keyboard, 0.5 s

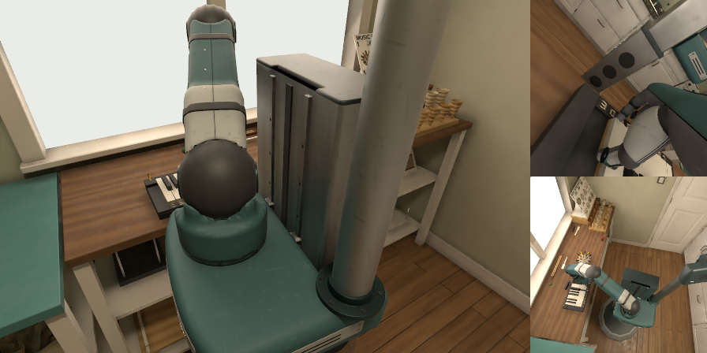R -121 530 827, -17 98 -8, 36 -1 -93, 32, tips 15 14 125, 15 77 125, 6 45 63. Base. Camera 574, 0 54 84, 100 0 0

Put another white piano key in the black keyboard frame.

> a11 s6 i1 l1 x15 thumb -1 -1 -1
